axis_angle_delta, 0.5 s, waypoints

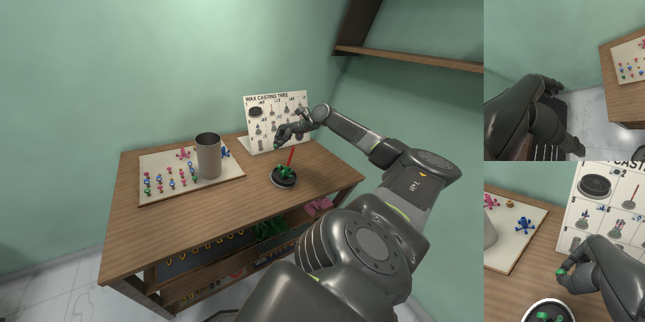R 353 -633 132, 15 42 -89, 91 -42 -5, 0, tips 15 41 124, 17 51 125, 7 45 63, -10 43 56, -22 42 50. L 367 50 510, 0 1 -100, -100 0 0, 96, tips 15 12 123, 21 -106 124, 4 -106 125, -13 -107 122, -28 -104 102. Head -49 37. Camera 96 -68 529, 47 -60 -64, -75 -66 6

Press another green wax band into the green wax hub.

right position: -6.7 -0.2 -4.5; rotation: 0.46 0.36 0.81 0.9; thumb: 0.2 1.3 -0.5; index: 0.2 -1.2 -0.5; middle: 0.0 0.0 0.1; ring: 0.0 0.0 0.0; little: 0.0 0.0 0.0
left position: 0.0 0.0 0.0; rotation: 0.13 -0.87 0.48 0.1
